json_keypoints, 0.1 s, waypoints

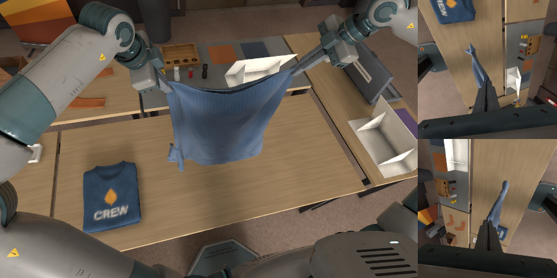R 612 -200 769, 25 35 -90, -96 -1 -27, 3. L 612 206 768, 25 -35 -90, 96 1 27, 3. Base. Camera 158 228 1253, 47 -18 -86, -23 -97 7
{"right": {"points": [581.6, -242.3, 877.1, 622.8, -199.9, 772.0, 601.0, -200.1, 765.9]}, "left": {"points": [581.2, 248.7, 876.0, 622.6, 206.3, 771.0, 600.5, 206.1, 764.9]}, "base": [0.0, 0.0, 0.000]}

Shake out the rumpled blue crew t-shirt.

{"right": {"points": [582.3, -243.1, 877.4, 621.2, -200.0, 771.9, 601.9, -200.0, 766.7]}, "left": {"points": [581.7, 249.4, 876.1, 623.1, 207.0, 771.2, 600.9, 206.8, 765.0]}, "base": [-0.1, -0.2, -0.001]}
